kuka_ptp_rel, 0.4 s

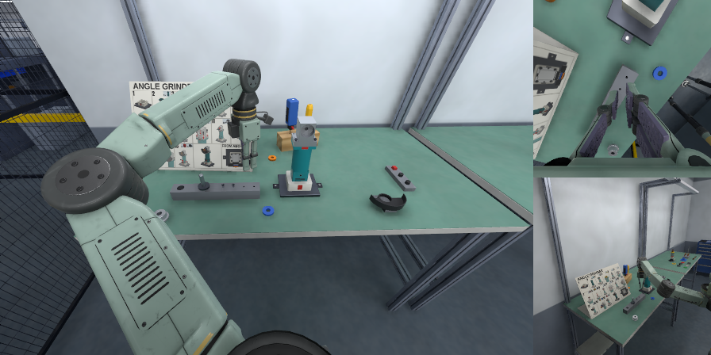R joints -62 110 78 86 70 104 24, 733 145 134, -2 0 -100, -79 -62 2, 12. Torso joints 621. Base. Head 9 39. Camera 241 13 482, 77 12 -63, 15 -99 0

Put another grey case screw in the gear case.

PTP_REL {A1 -3.06, A2 -1.30, A3 4.72, A4 0.95, A5 2.33, A6 -1.85, A7 -10.38}
